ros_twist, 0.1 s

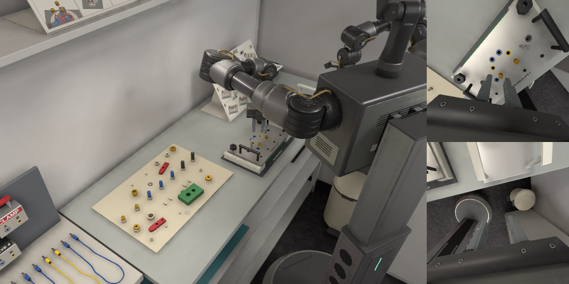R 428 -253 200, 0 0 -100, 50 -87 0, 44. L 462 140 128, 0 0 -100, -48 -88 0, 26. Base. Camera -552 832 1043, 70 -33 -63, -43 -90 0

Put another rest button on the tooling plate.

right_twist: {linear: {x: 0.000, y: 0.000, z: 0.000}, angular: {x: 0.00, y: 0.00, z: 0.00}}
right_gripper: {position: 0.044}
left_twist: {linear: {x: -0.043, y: 0.225, z: -0.008}, angular: {x: -0.02, y: -0.04, z: 0.12}}
left_gripper: {position: 0.023}
cmd_vel: {linear: {x: 0.000, y: 0.000}, angular: {z: 0.00}}
